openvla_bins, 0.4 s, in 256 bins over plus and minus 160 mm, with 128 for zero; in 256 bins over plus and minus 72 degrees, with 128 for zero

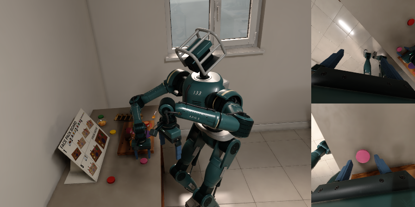R -76 326 1469, 9 88 47, -100 8 4, 64. L 62 196 1030, 9 88 47, -51 -37 77, 110. Base. Camera 1017, -9 -88 -47

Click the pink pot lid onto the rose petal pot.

131 142 135 128 128 128 149 128 128 128 128 128 128 255 128 128 128
